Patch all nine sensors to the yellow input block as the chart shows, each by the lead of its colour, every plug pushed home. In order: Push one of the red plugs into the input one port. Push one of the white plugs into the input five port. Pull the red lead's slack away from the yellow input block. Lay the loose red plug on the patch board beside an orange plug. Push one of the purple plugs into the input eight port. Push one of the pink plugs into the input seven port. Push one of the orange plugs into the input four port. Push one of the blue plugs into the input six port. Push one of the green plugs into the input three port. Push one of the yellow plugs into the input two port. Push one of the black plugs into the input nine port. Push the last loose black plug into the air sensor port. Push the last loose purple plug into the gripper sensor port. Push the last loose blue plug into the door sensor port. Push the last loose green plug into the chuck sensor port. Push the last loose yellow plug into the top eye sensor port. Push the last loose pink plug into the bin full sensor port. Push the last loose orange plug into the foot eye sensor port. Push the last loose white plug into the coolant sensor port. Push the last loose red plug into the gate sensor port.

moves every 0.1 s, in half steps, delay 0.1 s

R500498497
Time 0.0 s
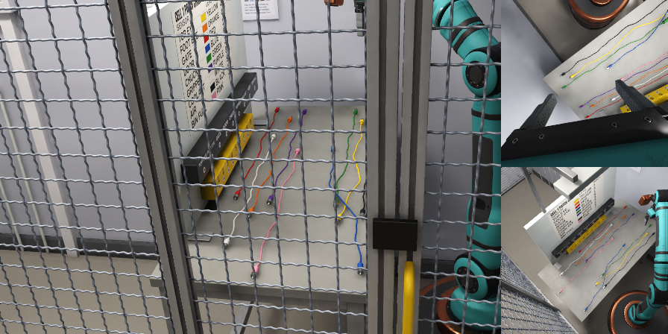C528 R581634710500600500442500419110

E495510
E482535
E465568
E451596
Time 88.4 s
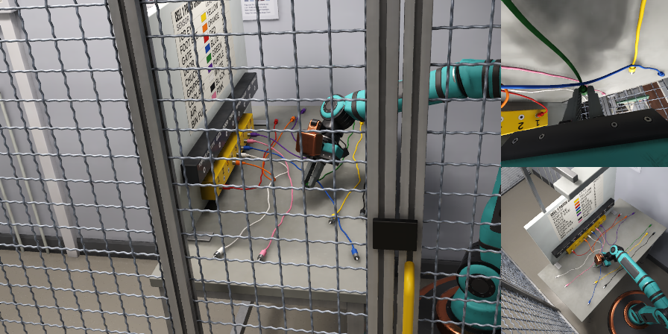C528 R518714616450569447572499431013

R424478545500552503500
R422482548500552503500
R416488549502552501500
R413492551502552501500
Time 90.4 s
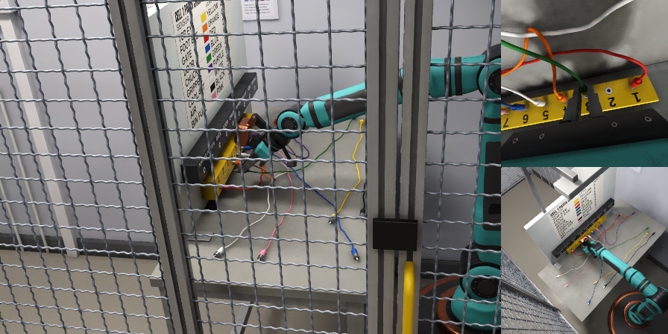C528 R472712643429569517476499403013

R481498507502498500500
R475498508502498501500
R477498506
R479498505
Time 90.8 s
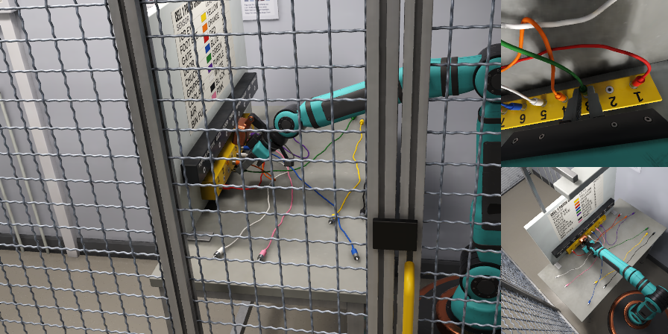C528 R469712644429568517477500403013

R481498505500500502500
R481498505
R481498505501500504500
R481500505
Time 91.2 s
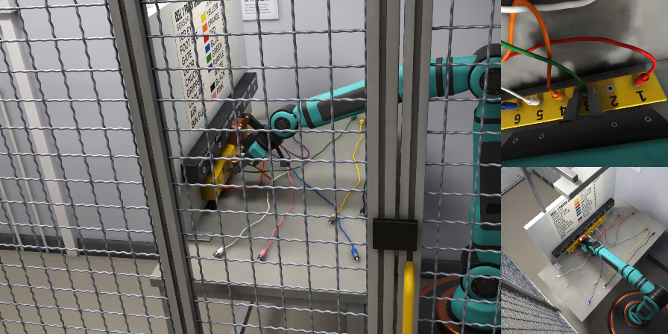C528 R467712644429569517477500403013

R488498503
R496498501500500502500
R502496500500500500500
R504496499
hold
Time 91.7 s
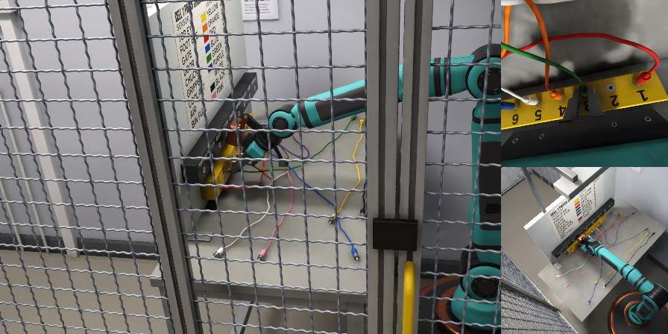C528 R466712645429569517477500403013

hold
hold
R502498500500500500514
R502496500
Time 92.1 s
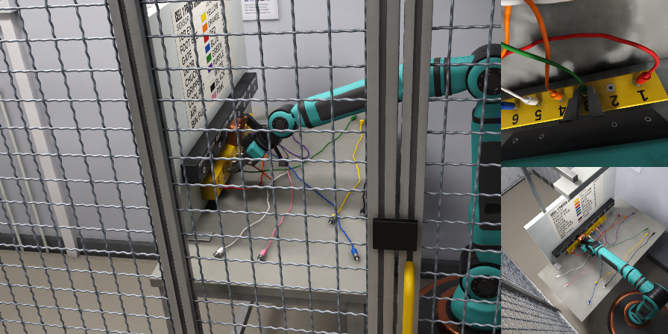C528 R466712645429569517477500403021

R508486498
R516476496500498500500
R528466487500490500500
R538464477500482500500
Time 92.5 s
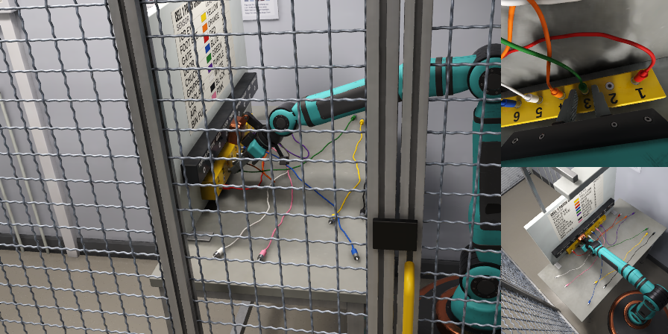C528 R467710644429569517477500403027

R549466464500472500500
R560472452500464500500
R570476441500456502500
R577480434500452502500
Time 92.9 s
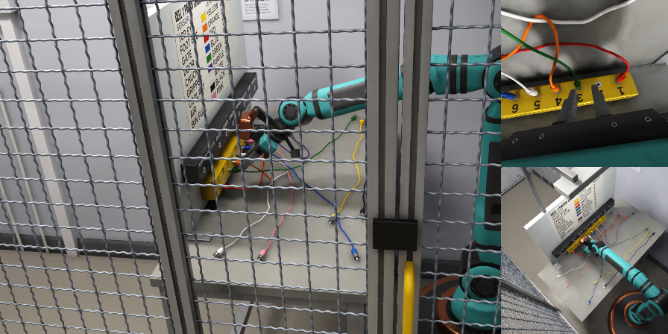C528 R476705637428569504496501400027

R583486426500448502500
R588492418500448500500
R595500412498448500500
R598504409498448500500
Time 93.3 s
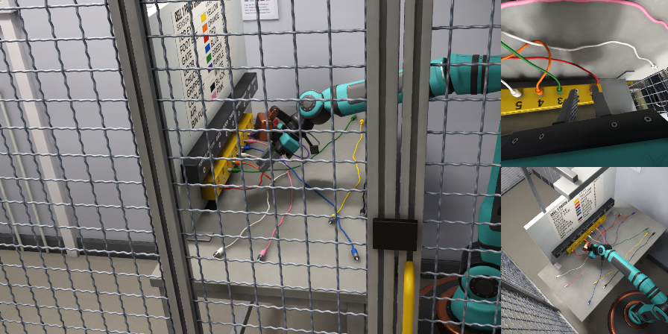C528 R490703625429568484523501403027

R601510407498448500500
R600512408498448499500
R599516408498446499500
R599520410498446499500
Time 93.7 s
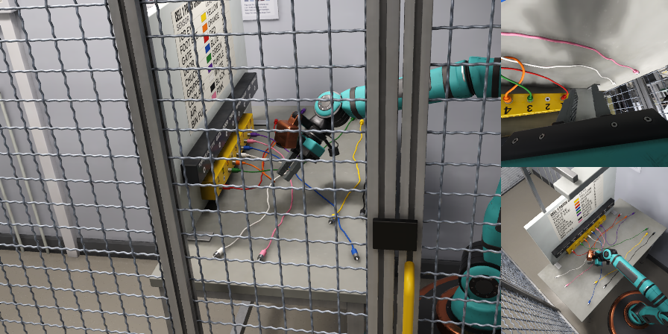C528 R504705612435568467547501411027

R596522412498446499500
R593524416498448499500
R588526421498448499500
R579530428499448499500
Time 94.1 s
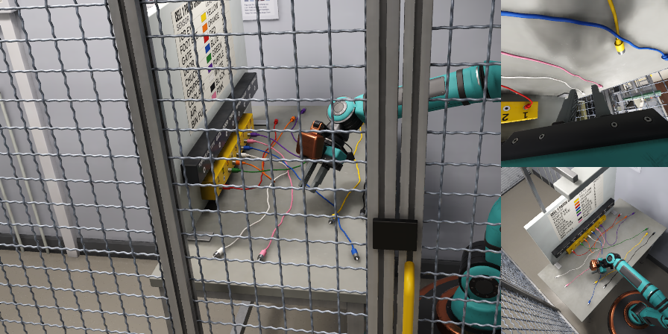C528 R519709598447568449570501428027

R571530438499450499500
R562532446500452497500
R550530459500458497500
R538530470501466497500
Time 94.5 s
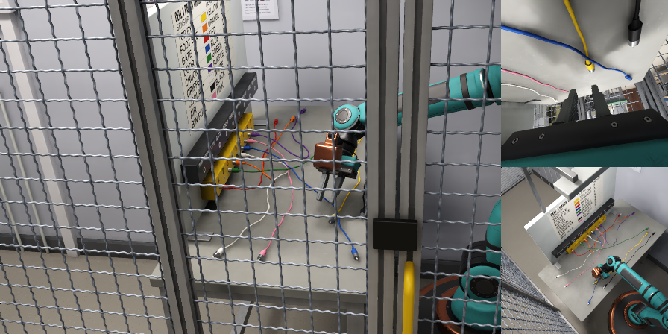C528 R530713588463568437586501450027

R523522483499478498500
R514512491
hold
R504500498500498500500
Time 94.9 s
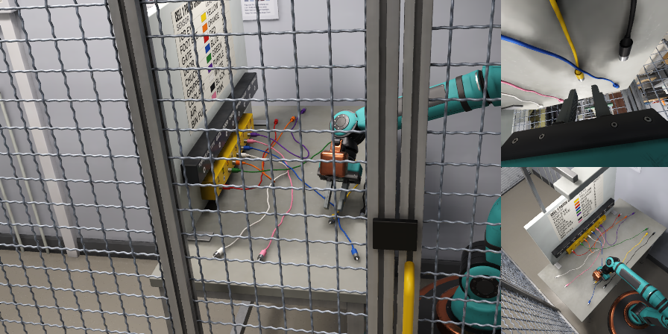C528 R533717586471568433592500461027

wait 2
R496498495
R492498490500502500500
R487500486500504500500
R487502484
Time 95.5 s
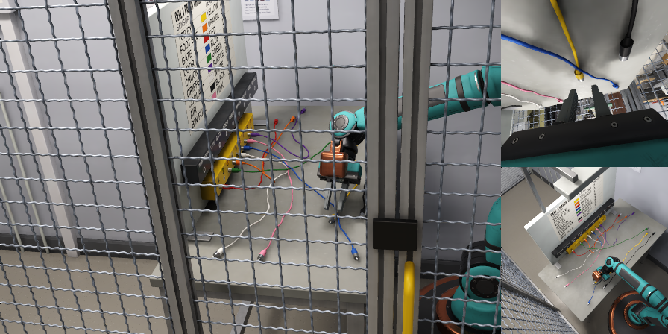C528 R532717585471568433592500461027

R487508486500504500500
R487514486500504500500
R491520489
R493524490500502500500
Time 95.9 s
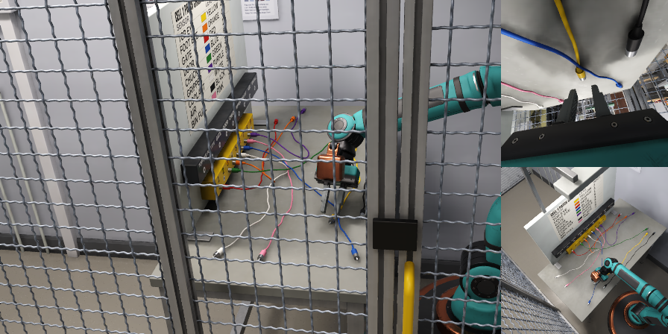C528 R530719583470568433591500459027

R498526495
R498524496
R501520497
R503514501
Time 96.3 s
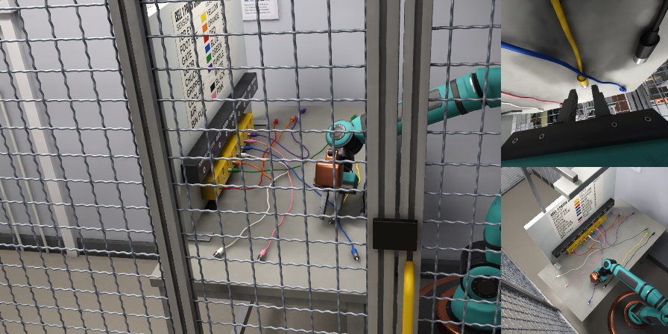C528 R529723582470568433591500458027

R513508505
R523502511
R526498523
R520498533
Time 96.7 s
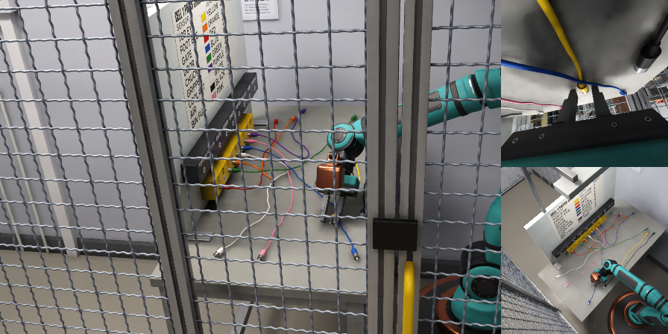C528 R531725583469568434591500458027

R512498530
hold
hold
R503498501500500500473
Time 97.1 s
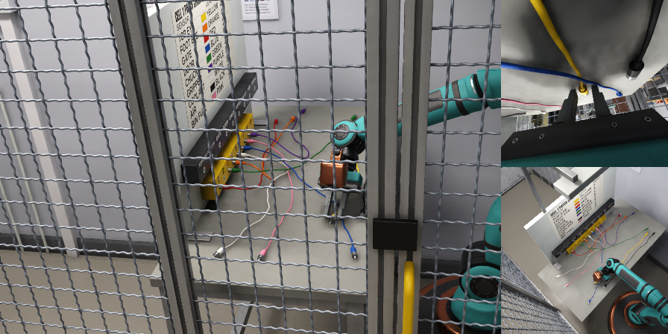C528 R533725587469568433591500458027

hold
hold
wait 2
R502488499
R500474500500502500500
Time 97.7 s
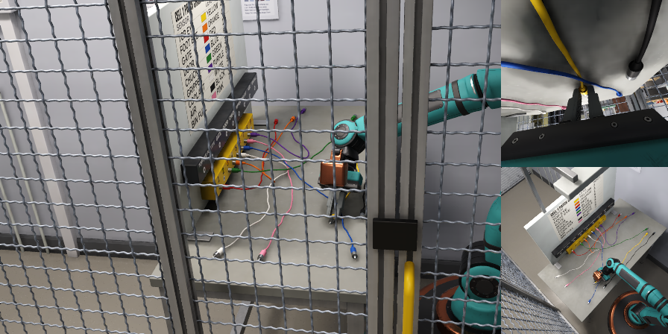C528 R533725587469568433591500458013

R495460504500508500500
R492452510500516500500
R483446519500526500500
R477442525501536502500
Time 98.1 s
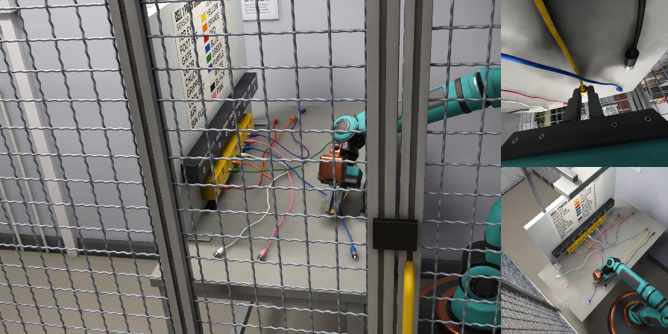C528 R532720588467568435589500455013

R470442533501542502500
R464442537501548502500
R457446543500550500500
R450448546500552500500
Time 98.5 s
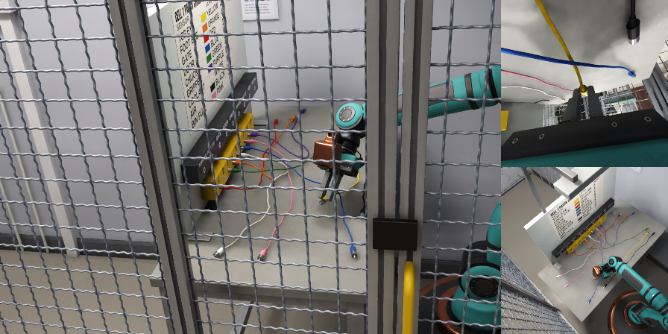C528 R527710593452568445576500434013

R443456550501552501500
R437462553501552501500
R430470554502552501500
R424478557502552501500
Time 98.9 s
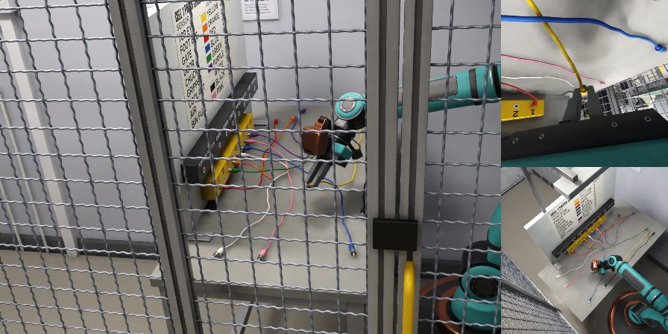C528 R517703601439569460554499416013

R418486560501552503500
R410496563501552503500
R403506566501552503500
R398514567502552501500
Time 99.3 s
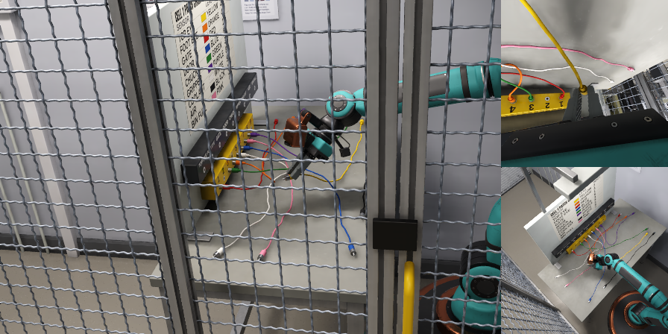C528 R504702611430569479528499404013

R394522568502552500500
R390526568502552502500
R393530565502548502500
R396532558502544502500
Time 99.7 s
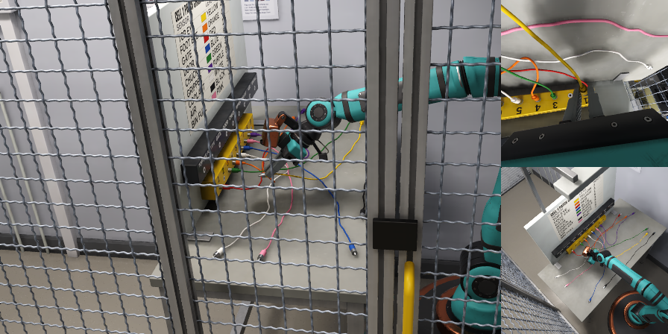C528 R487705622428569500500500400013

R404532547500538502500
R417528536500532502500
R443520523
hold
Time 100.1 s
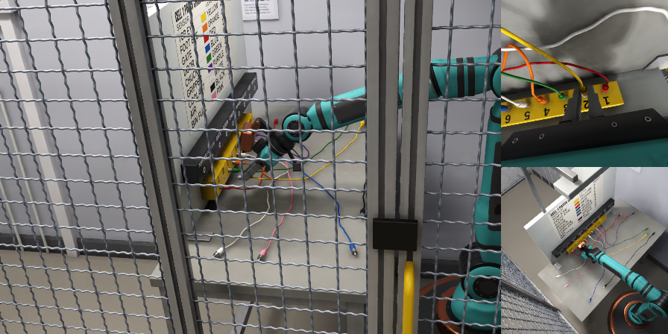C528 R471711630429569515479499402013

hold
hold
R502496500500502500500
hold
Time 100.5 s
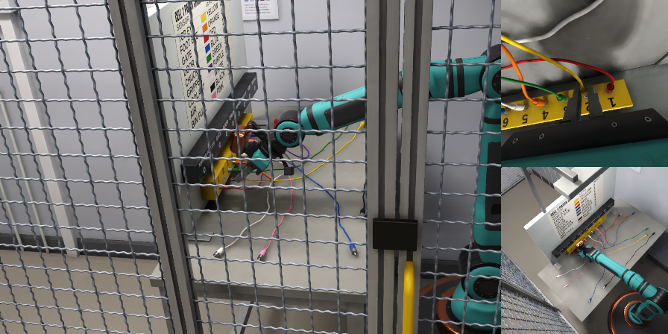C528 R469712631429568517477500403013

hold
hold
hold
R493498504
R483498506502500501500
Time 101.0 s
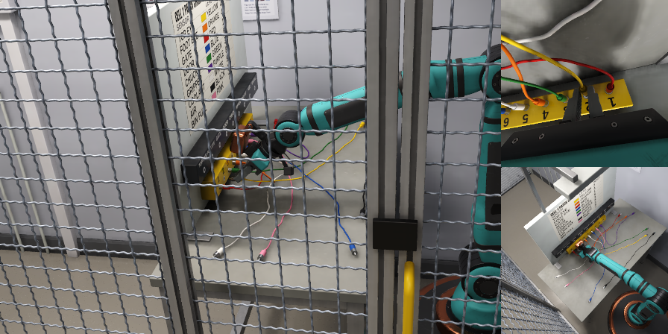C528 R469712631429568517476500403013

R477498508
R479498507
R481498505
R481498505500500502500
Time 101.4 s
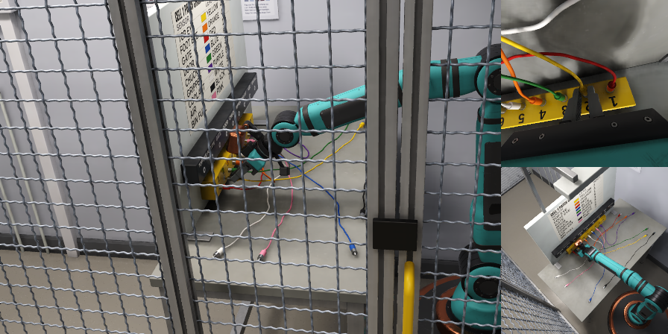C528 R466712632429568518476500403013

R481500505
R481500505
R483500504
hold
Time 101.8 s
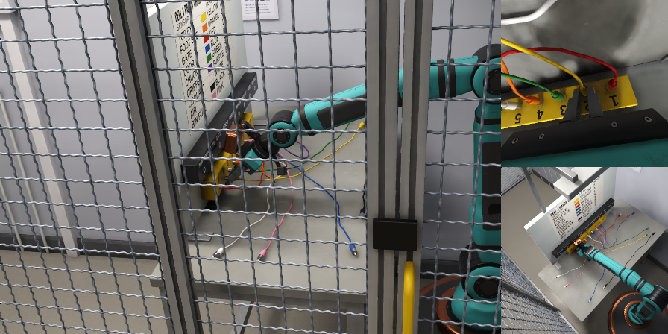C528 R463711633429568518476500403013

R498498500
R504498499500500500500
hold
R506496499
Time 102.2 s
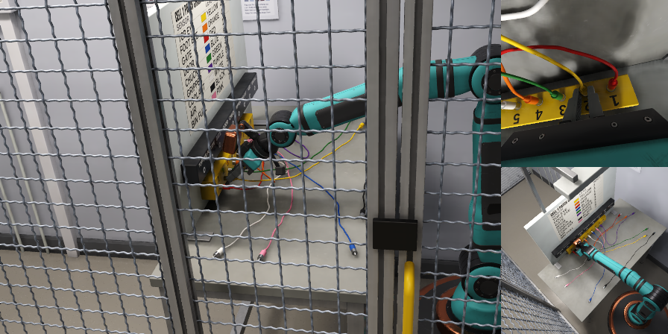C528 R463711633429568518476500403013

hold
hold
R502498500500500500514
R502496500
R508486500
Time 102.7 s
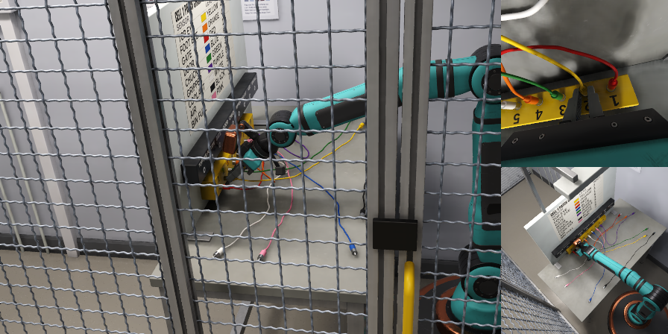C528 R463712632429568518476501403023

R516474496500498500500
R531468490500490500500
R543468481500480500500
R556472475500470500500
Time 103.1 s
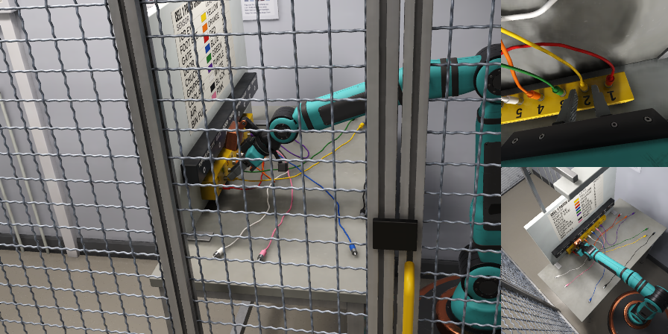C528 R467708631429568515480501402027

R567476466500462500500
R579480461500456500500
R590484454500450500500
R598488450500448502500
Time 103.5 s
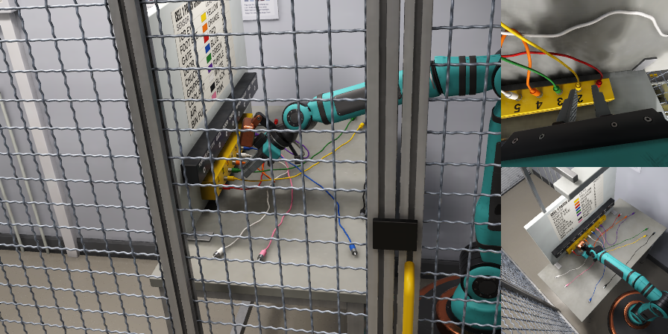C528 R477705626427569502499501400027

R607492445500448502500
R612496443498448502500
R618500441498448500500
R622504439498448500500
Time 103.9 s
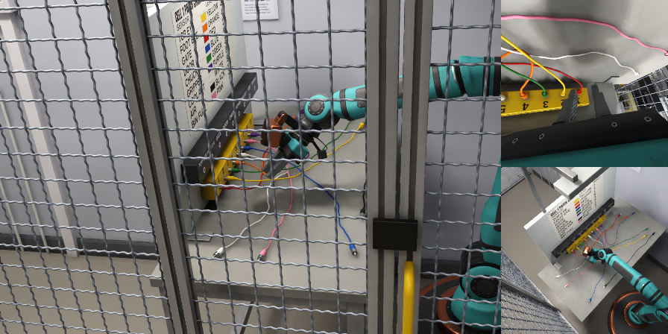C528 R493704618429568481527501404027

R625508437498446499500
R628512439499446497500
R627514440499446497500
R625516441499448497500
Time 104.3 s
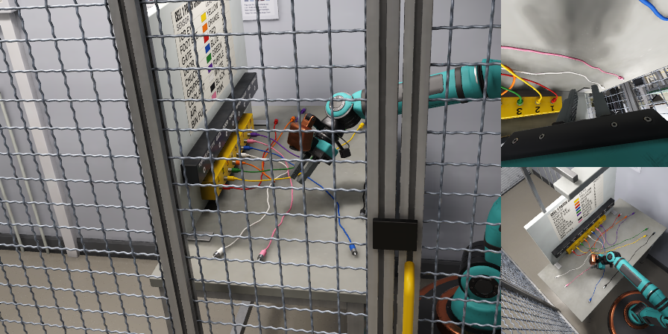C528 R513705608437568461554501416027

R622518443499448497500
R618520445500448497500
R610522449499448499500
R603526452499448499500
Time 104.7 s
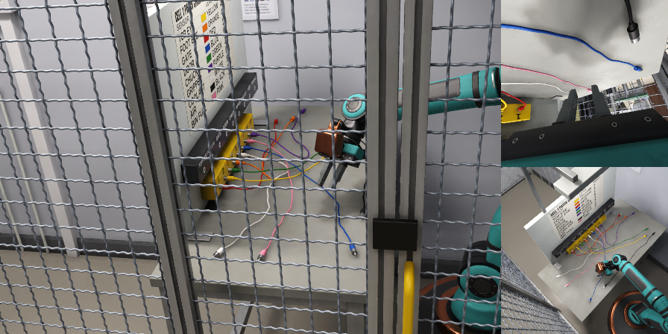C528 R534709598453568444577501437027

R594526457500448497500
R584528463500448497500
R573528470501450497500
R558528477499456498500
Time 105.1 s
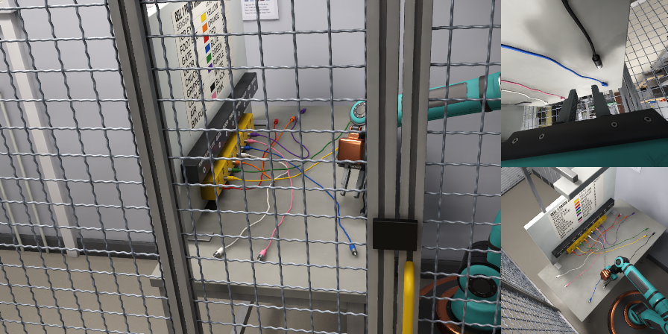C528 R546713592468568434590501457027

R543528484501464497500
R528520490501476497500
R515512495
R508504498499494498500
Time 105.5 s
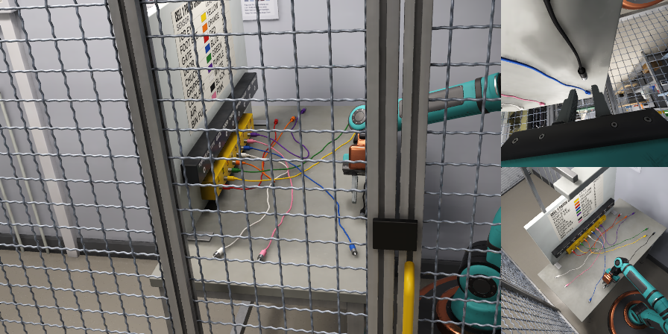C528 R553717590481568429597501475027

hold
hold
hold
R502514500
